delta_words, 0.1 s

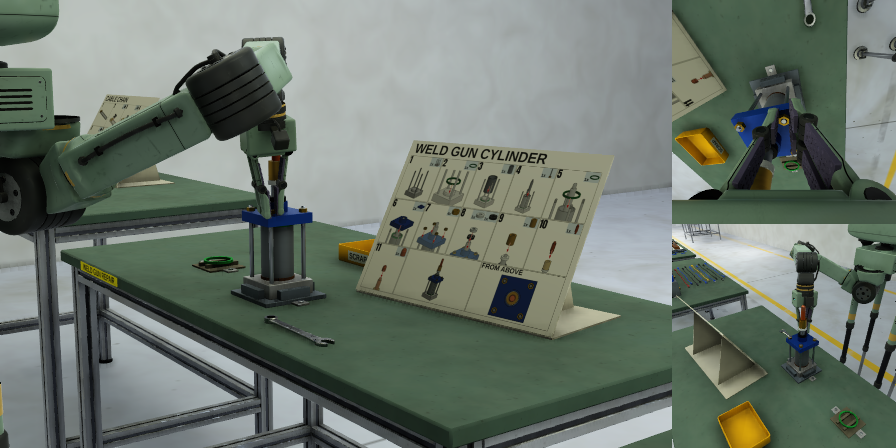R -110 236 1603, 2 99 14, -94 7 -34, 13. Base. Camera 408, 0 17 99, 100 0 0

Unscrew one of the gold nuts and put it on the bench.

R right 1 up 1 ccw 2 tipright 1 close 3 B500500500
